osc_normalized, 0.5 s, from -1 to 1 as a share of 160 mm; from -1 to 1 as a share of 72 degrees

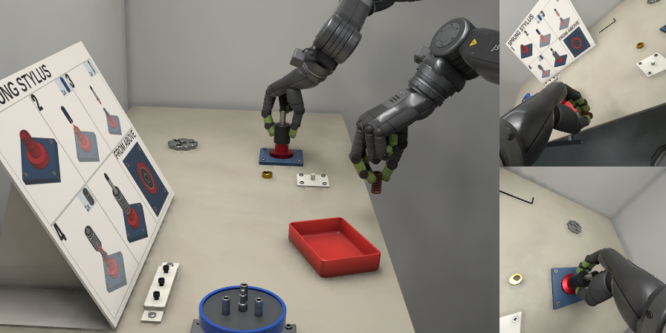R 506 -202 62, 1 0 -100, 71 -71 0, 24, tips 10 27 123, 25 65 126, 9 67 125, -11 43 56, -22 42 51. L 413 142 91, 0 0 -100, -100 0 0, 7, tips 15 -35 124, 24 -56 125, 6 -59 125, -10 -43 56, -22 -42 51. Base. Camera 729 1067 427, -12 -94 -33, -99 11 3

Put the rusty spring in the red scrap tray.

[0.000, 0.000, 0.000, 0.000, 0.000, 0.000, 0.43, -0.132, -0.252, 0.108, 0.027, 0.142, 0.054, 0.023, 0.150, 0.065, 0.000, 0.000, 0.000, 0.000, 0.000, 0.000, -0.002, -0.003, 0.001, 0.000, 0.000, 0.000, 1.00, 0.000, 0.000, 0.000, 0.000, 0.000, 0.000, 0.000, 0.000, 0.000, 0.000, 0.000, 0.000, 0.000, 0.000, 0.000, 0.000, 0.000, 0.000]
